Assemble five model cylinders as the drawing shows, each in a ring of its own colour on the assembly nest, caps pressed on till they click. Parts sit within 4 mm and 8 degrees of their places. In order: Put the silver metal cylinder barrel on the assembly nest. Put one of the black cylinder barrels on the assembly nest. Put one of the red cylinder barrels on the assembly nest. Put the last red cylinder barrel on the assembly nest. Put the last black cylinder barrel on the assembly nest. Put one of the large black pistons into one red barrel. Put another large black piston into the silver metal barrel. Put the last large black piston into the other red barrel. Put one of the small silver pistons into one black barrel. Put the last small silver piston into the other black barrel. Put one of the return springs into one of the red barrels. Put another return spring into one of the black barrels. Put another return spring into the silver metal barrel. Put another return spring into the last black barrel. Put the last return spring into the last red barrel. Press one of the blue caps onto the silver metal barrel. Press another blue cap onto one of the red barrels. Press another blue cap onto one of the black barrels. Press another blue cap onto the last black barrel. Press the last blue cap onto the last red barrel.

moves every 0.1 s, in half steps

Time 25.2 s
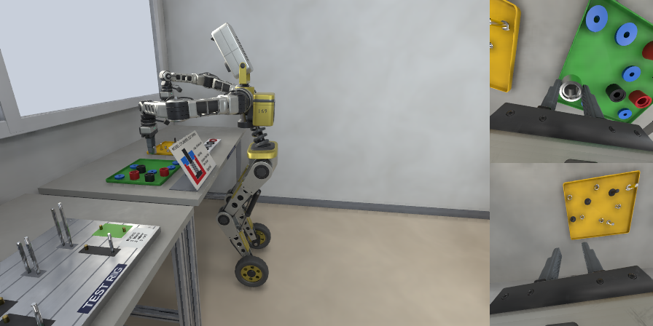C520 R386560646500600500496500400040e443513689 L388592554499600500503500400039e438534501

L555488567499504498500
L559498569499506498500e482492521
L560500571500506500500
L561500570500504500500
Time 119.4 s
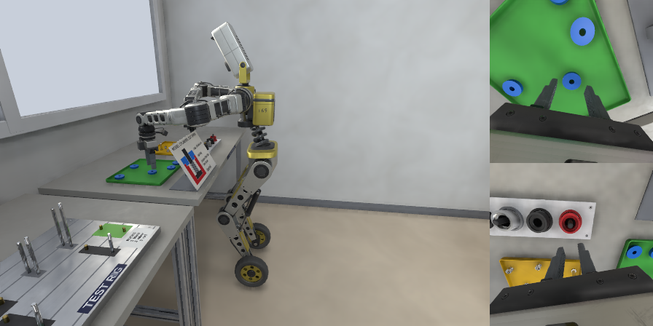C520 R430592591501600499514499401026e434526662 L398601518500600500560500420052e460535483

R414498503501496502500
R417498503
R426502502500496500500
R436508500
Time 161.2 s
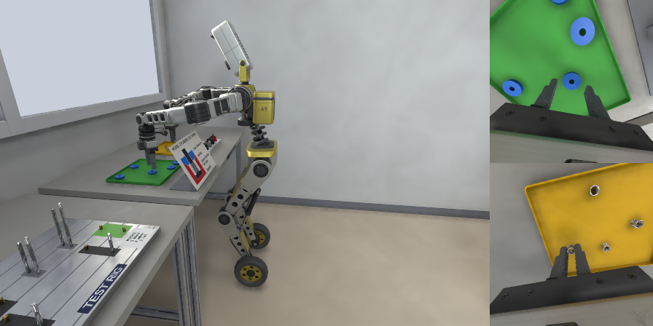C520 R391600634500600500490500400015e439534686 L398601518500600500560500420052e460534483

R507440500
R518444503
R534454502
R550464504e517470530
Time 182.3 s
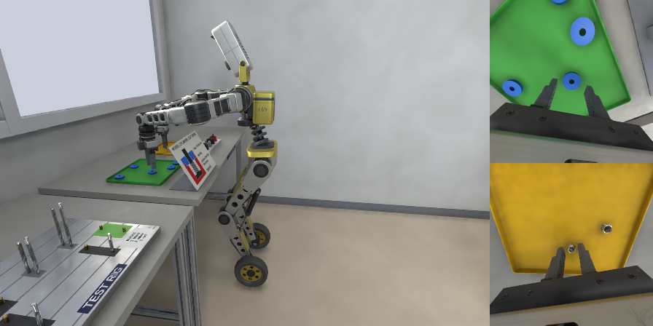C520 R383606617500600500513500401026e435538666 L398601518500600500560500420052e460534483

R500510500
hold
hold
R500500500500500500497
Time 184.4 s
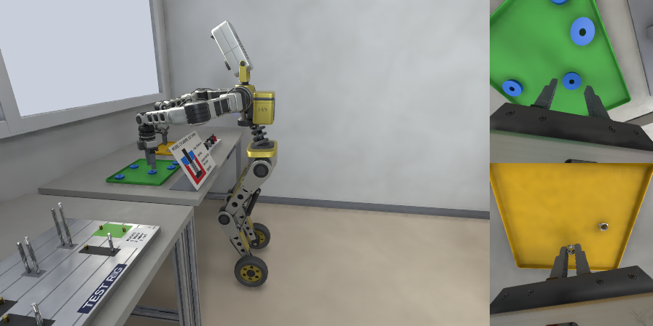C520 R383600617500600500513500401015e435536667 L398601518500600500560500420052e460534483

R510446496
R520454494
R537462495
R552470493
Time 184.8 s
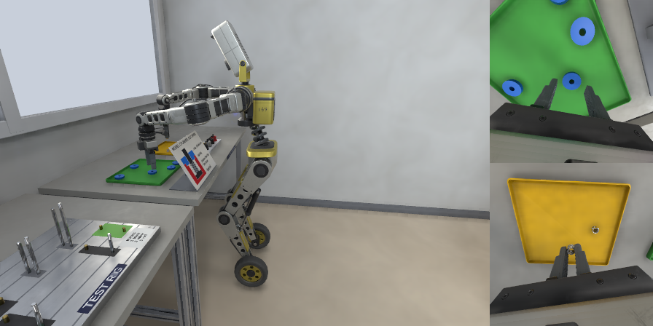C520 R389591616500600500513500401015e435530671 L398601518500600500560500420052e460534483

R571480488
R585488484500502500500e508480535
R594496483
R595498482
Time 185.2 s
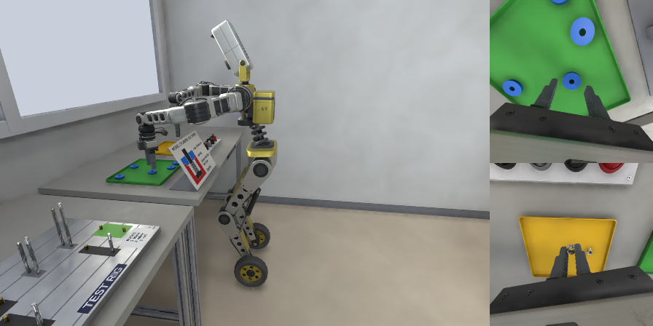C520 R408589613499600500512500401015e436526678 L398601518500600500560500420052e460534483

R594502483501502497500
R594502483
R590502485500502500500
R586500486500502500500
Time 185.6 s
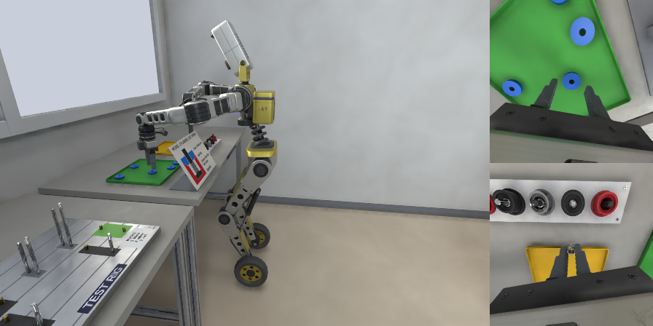C520 R428589609499600500510500401015e437525680 L398601518500600500560500420052e460534483

R575502488e500490493
R565502487
R553504490
R542504492
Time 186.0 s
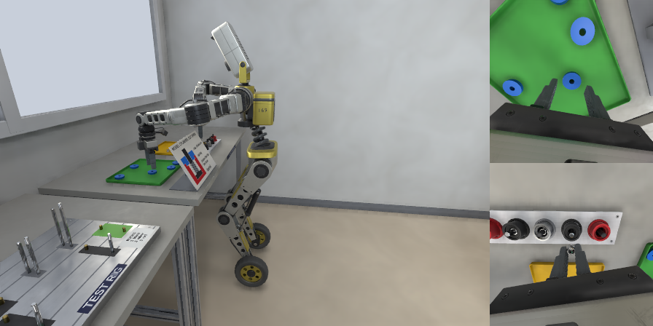C520 R441589607499600500510500401015e437523679 L398601518500600500560500420052e460535483

R530510495
R519510497
R509506499499502498500
hold
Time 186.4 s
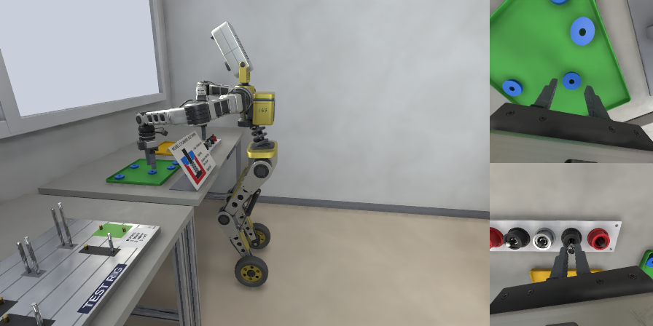C520 R444591607500600500509500400015e437524678 L398601518500600500560500420052e460535483

R500500500500500500500
hold
hold
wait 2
R497504499
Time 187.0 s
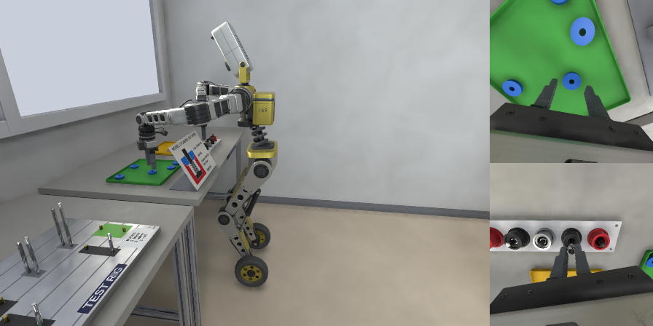C520 R444591607500600500510500400015e437524677 L398601518500600500560500420052e460535483

R497506499
R500506500
R500506500
R500506500
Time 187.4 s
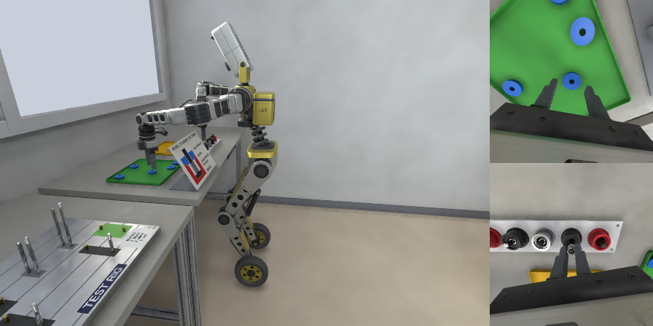C520 R444592607500600500510500400015e436525677 L398601518500600500560500420052e460535483

R499506498
R500506500
R500506500
R500504500
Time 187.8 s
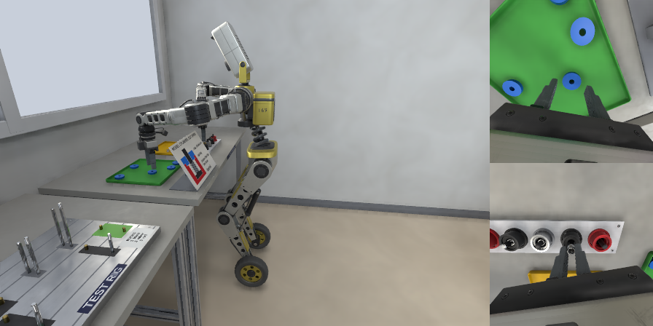C520 R444594607500600500510500400015e436526677 L398601518500600500560500420052e460535483

R500504500
R500504500
R500506500
R500508500
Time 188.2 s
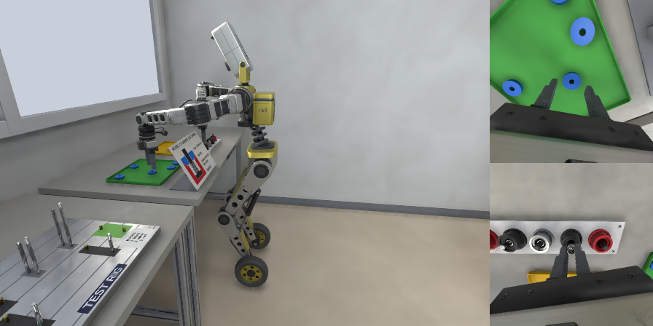C520 R444595607500600500510500400015e436526677 L398601518500600500560500420052e460535483

R500510500
R500512500
R500512500
R500512500
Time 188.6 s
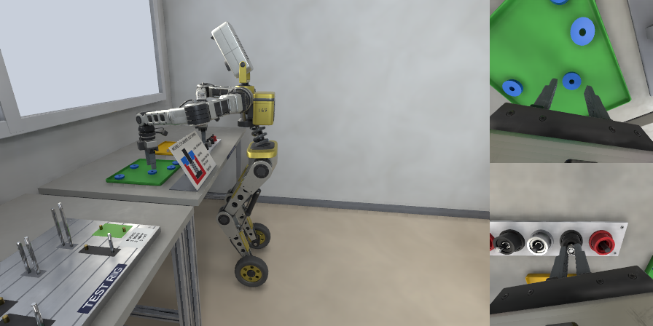C520 R444597607500600500510500400015e436528677 L398601518500600500560500420052e460535483

R500510500
R500506500
R500504500
R500504500
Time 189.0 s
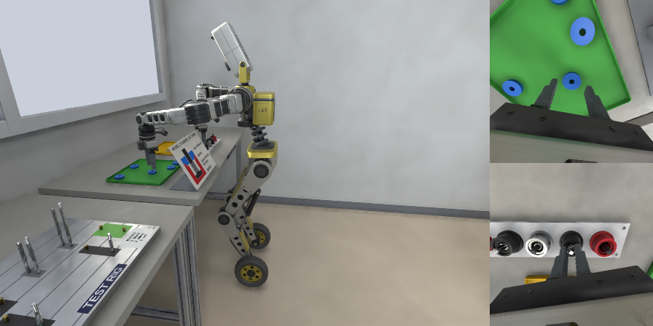C520 R444599607500600500510500400015e436529677 L398601518500600500560500420052e460535483

hold
hold
hold
R500500500500500500512
hold
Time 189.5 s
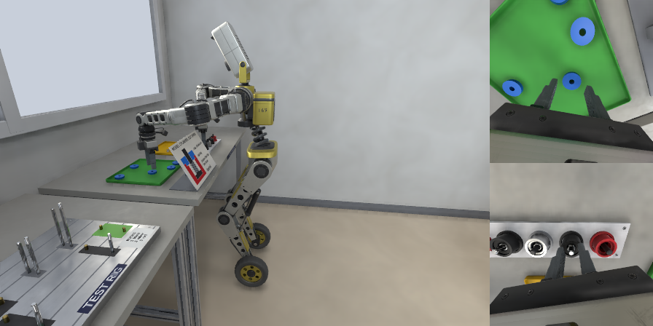C520 R444599607500600500510500400027e436529677 L398601518500600500560500420052e460535483

hold
hold
R500494500
R500484500
R500476500
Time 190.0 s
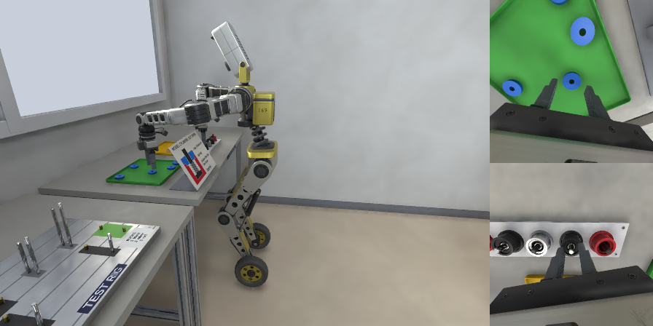C520 R444597606500600500510500400027e436528677 L398601518500600500560500420052e460535483

R500476500
R500484500
hold
R500498500
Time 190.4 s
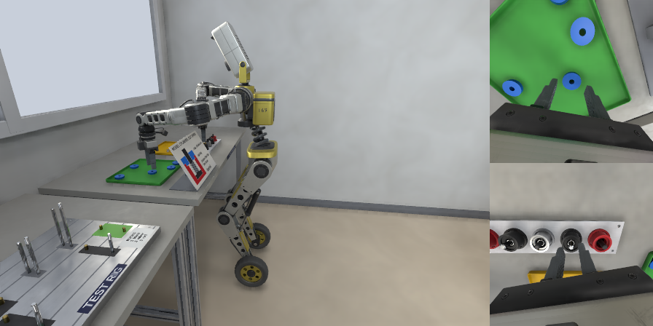C520 R444594606500600500510500400027e436526677 L398601518500600500560500420052e460535483

hold
hold
R490498499
R477496498
R463494495
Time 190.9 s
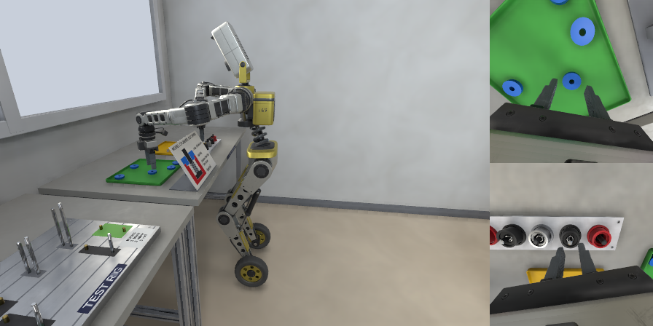C520 R441593606500600500510500400027e436526677 L398601518500600500560500420052e460535483

R451494494500498500500
R436496493
R426498493500496500500
R419498492
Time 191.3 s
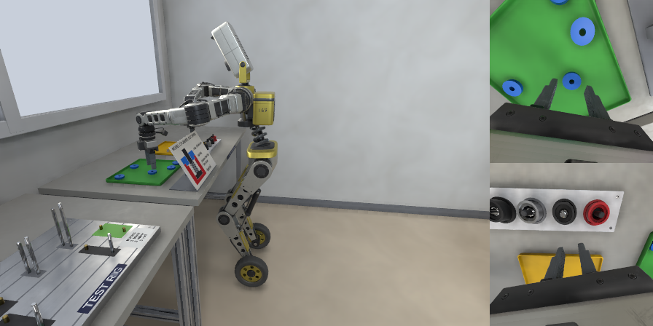C520 R427592604501600500512500401027e436527676 L398601518500600500560500420052e460535483

R415498493501496502500
R412500492501496502500
R414502491498494501500
R419504492
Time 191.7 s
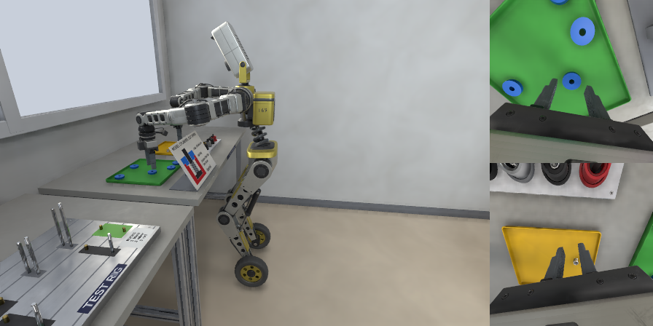C520 R408592603501600500515500401027e435528670 L398601518500600500560500420052e460535483

R425506491500496500500
R432510491501496502500
R444516493
R457522496499498503500
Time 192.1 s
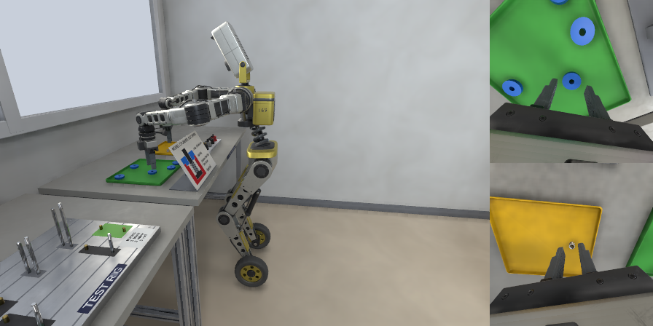C520 R395595601500600500517500401027e434531661 L398601518500600500560500420052e460535483

R469524496
R483530496
R493532497500500500500
R497528499
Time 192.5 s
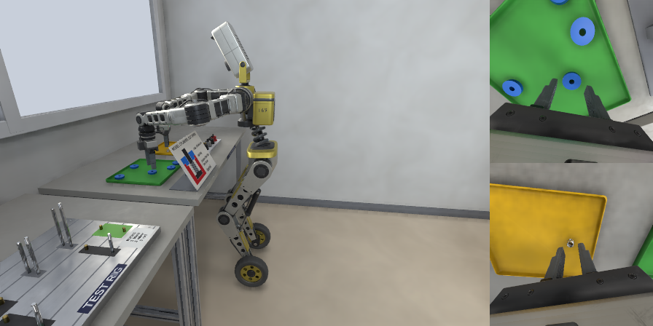C520 R391601600500600500518500402027e434535658 L398601518500600500560500420052e460535483

R500522500
hold
hold
hold
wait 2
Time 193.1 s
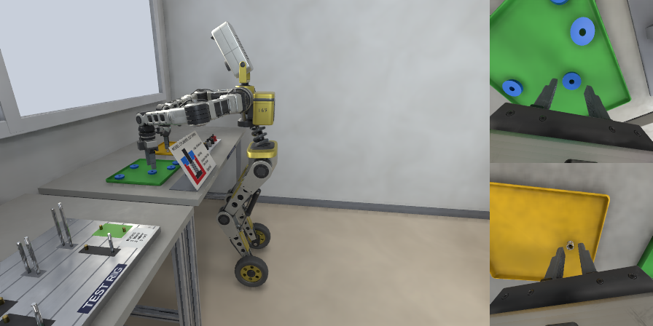C520 R391603601500600500518500402027e434536657 L398601518500600500560500420052e460535483

R499510503
R500518504
R502520503
R500516500
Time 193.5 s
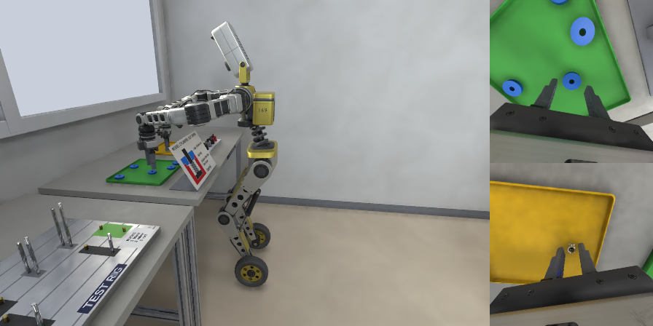C520 R391607601500600500518500402027e434538658 L398601518500600500560500420052e460535483

hold
R500502500
hold
R500500500500500500497
hold
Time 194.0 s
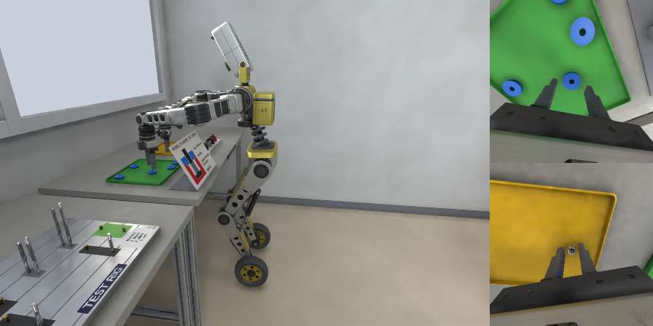C520 R391607601500600500518500402024e434539657 L398601518500600500560500420052e460535483

R500500500500500500497
hold
R500500500500500500497
hold
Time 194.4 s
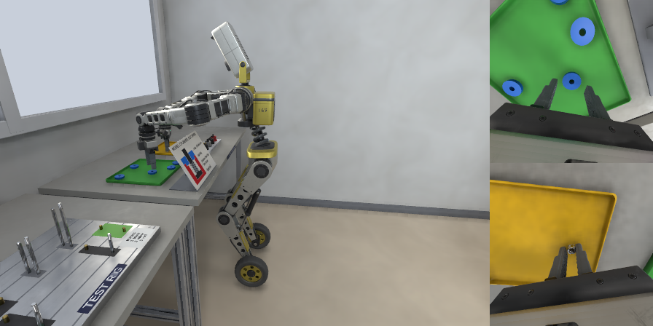C520 R391607601500600500518500402018e434539657 L398601518500600500560500420052e460535483

R500500500500500500497
hold
R500500500500500500497
hold
R500500500500500500497
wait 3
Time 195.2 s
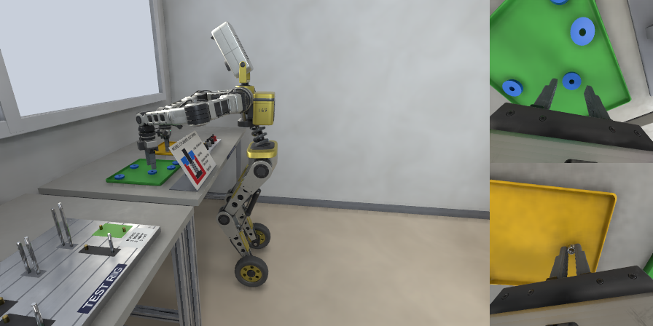C520 R391607601500600500518500402014e434539657 L398601518500600500560500420052e460535483

R502488499
R502472499500500500497
R500456500
R502448499
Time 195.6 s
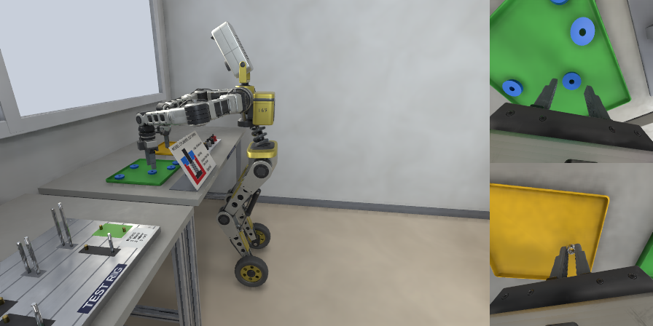C520 R392600601500600500518500402014e434536658 L398601518500600500560500420052e460535483

R509448499
R518452495
R538460492
R555470489
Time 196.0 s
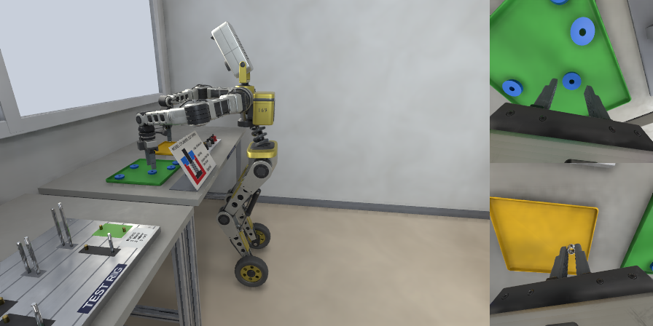C520 R398591600500600500518500402014e434530661 L398601518500600500560500420052e460535483

R570480484500502500500e501476521
R582488480
R590496481502502499500
R591502480
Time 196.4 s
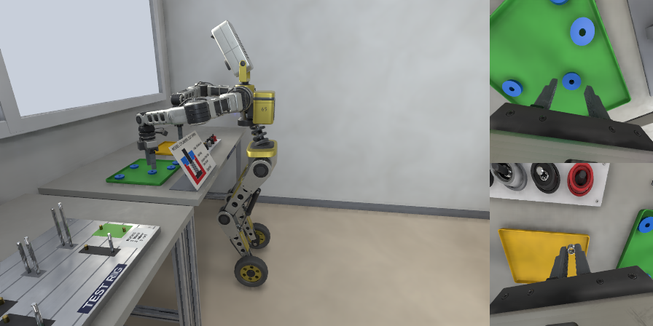C520 R416589596500600500516501401014e434526665 L398601518500600500560500420052e460534483

R589500479499502498500
R585500481
R576502485
R567504486502502499500
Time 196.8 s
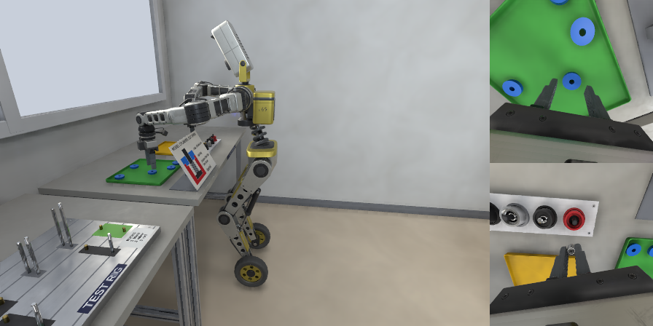C520 R433589592500600500515500401014e434525664 L398601518500600500560500420052e460534483

R553506487
R544508491
R532510494
R518510495
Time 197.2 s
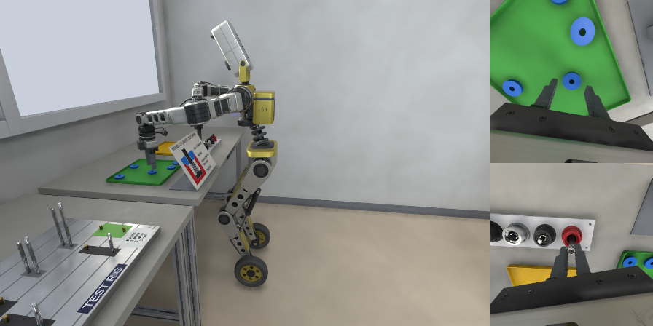C520 R441591590500600501515501401014e434525661 L398601518500600500560500420052e460534483

R508506497
hold
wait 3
R500502500
R500504500
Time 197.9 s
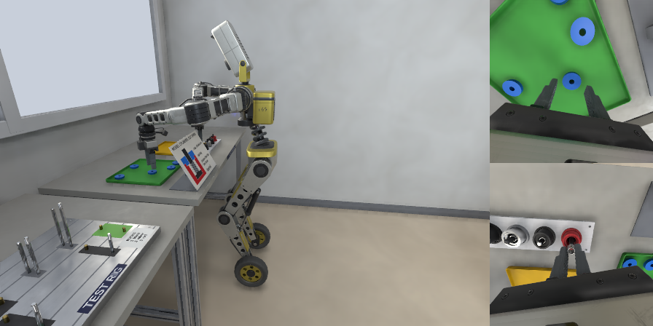C520 R442591590500600500515500401014e434526661 L398601518500600500560500420052e460534483

R500506500
R500506500
R500506500
R499504498
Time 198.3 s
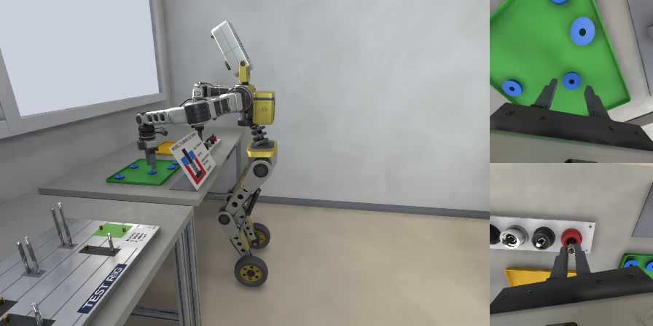C520 R442593590500600500515500401014e434526661 L398601518500600500560500420052e460534483

R499504498
R500504500
R501504502
R500504500
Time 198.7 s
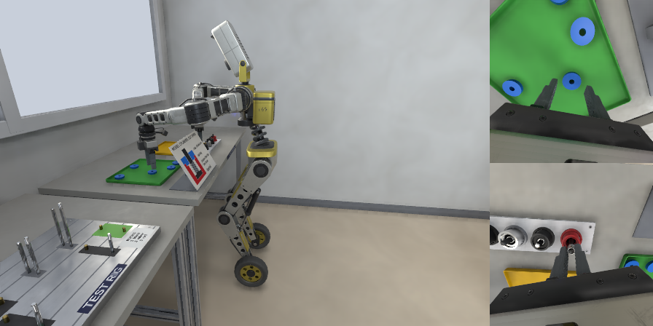C520 R442593590500600500515500401014e434527661 L398601518500600500560500420052e460534483

R500506500
hold
R500506500
R498508501
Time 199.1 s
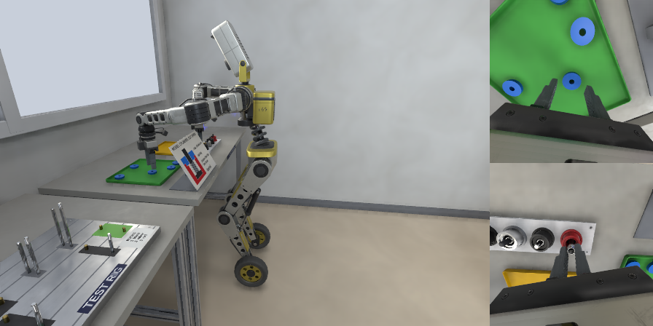C520 R442595590500600500515500401014e434528661 L398601518500600500560500420052e460534483

R498510501
R500510500
R500510500
R500510500
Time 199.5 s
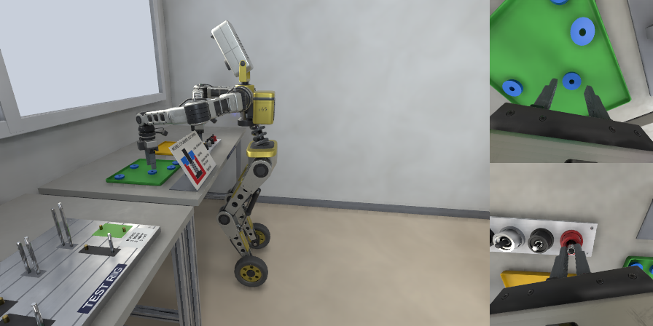C520 R442597590500600501515501401014e434529660 L398601518500600500560500420052e460534483

R500508500
R500506500
R500506500
R500506500
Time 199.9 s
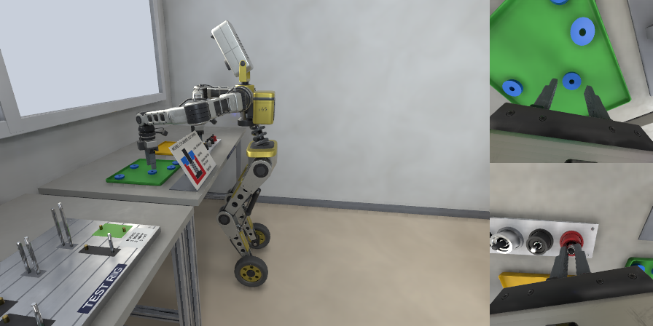C520 R442598590500600500515500401014e434530660 L398601518500600500560500420052e460534483

hold
hold
hold
R500500500500500500512
hold
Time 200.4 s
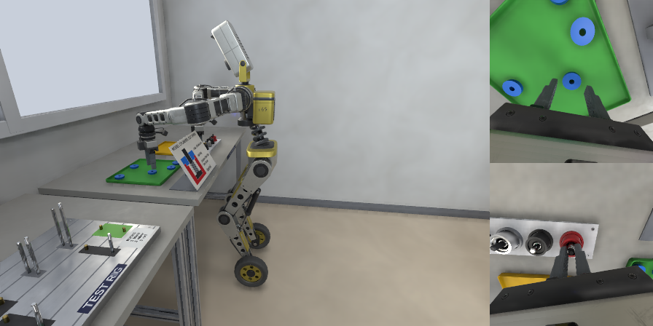C520 R442599590500600500515500401023e434530660 L398601518500600500560500420052e460534483

hold
hold
R500494500
R500482500
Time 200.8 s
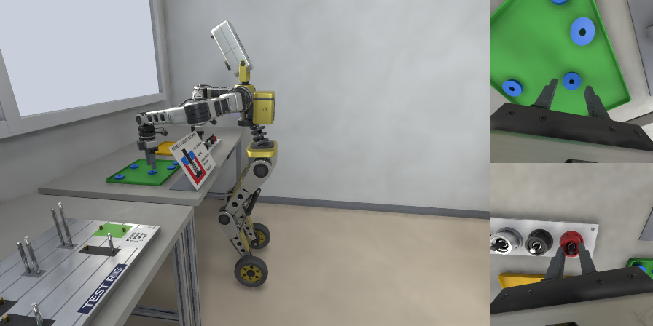C520 R442598590500600500515500401026e434530660 L398601518500600500560500420052e460534483

R500476500
R502478499
R503484501
R500492500
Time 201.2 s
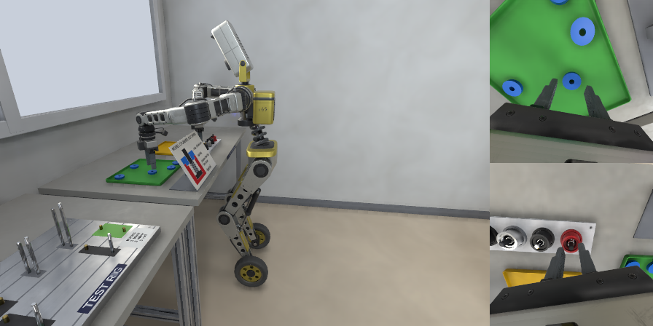C520 R442594590500600500515500401026e434527661 L398601518500600500560500420052e460534483

hold
hold
R500500500
R500494504
R501484509 L500502500
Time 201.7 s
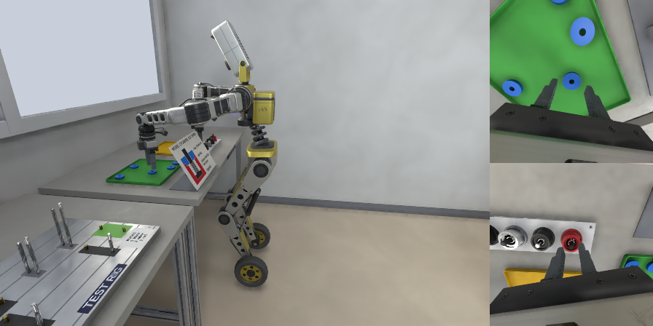C520 R442593591500600500515500401026e434527661 L398601518500600500560500420052e460534483

R502472518 L500504500
R502462532 L500506500
R502460551500502500500 L500506500
R502462570500504500500e514472574 L500504500
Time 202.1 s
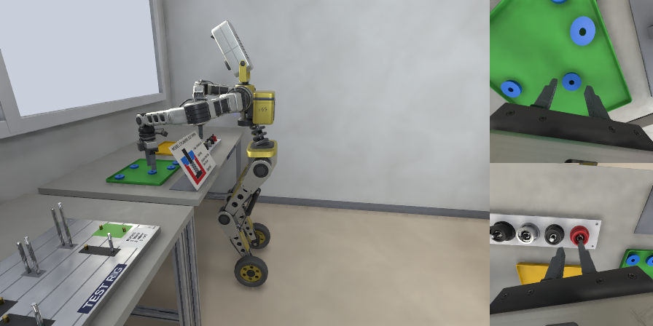C520 R442586597500600500514500401026e435523669 L398602518500600500560500420052e460534483

R503468583500504500500 L500504500
R502474589500504500500 L500504500
R499480591500506500500 L500504500
R500484593 L500504500
